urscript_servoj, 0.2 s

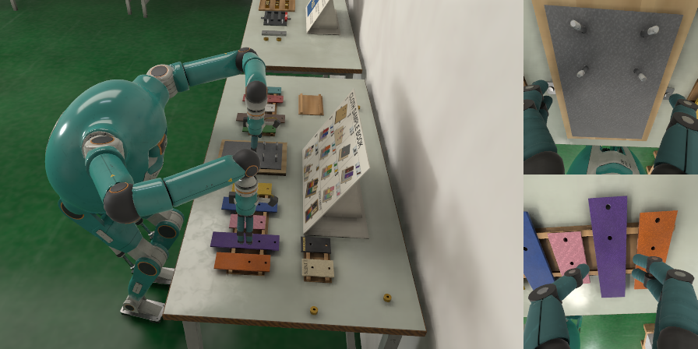R joints 123 85 -78 94 104 -95 121, 541 -323 914, 0 0 -100, 12 -99 0, 61, tips 0 -40 145, 12 39 147, -12 39 147. L joints 123 56 -71 104 -78 95 -6, 481 78 887, -2 0 -100, 13 -99 0, 126, tips 0 90 136, 12 -89 137, -12 -89 137. Torso joints 331. Base. Camera 733 -1143 1813, -14 76 -64, 98 19 1
servoj([2.1410, 1.4755, -1.3683, 1.6398, 1.8221, -1.6640, 2.1056]) # right
rq_move(131) # right
set_thumb([0.000, -0.040, 0.145]) # right
set_index([0.012, 0.039, 0.147]) # right
set_middle([-0.012, 0.039, 0.147]) # right
servoj([2.1389, 0.9743, -1.2421, 1.8224, -1.3550, 1.6597, -0.0973]) # left
rq_move(0) # left
set_thumb([0.000, 0.090, 0.136]) # left
set_index([0.012, -0.089, 0.137]) # left
set_middle([-0.012, -0.089, 0.137]) # left
set_torso([0.331])
set_base([0.000, 0.000, 0.0000])

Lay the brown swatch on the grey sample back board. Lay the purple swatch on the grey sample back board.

rq_move(132) # right
set_thumb([0.000, -0.039, 0.145]) # right
set_index([0.012, 0.039, 0.146]) # right
servoj([2.1629, 0.9821, -1.2240, 1.8142, -1.3273, 1.6887, -0.1004]) # left
set_thumb([0.000, 0.089, 0.136]) # left
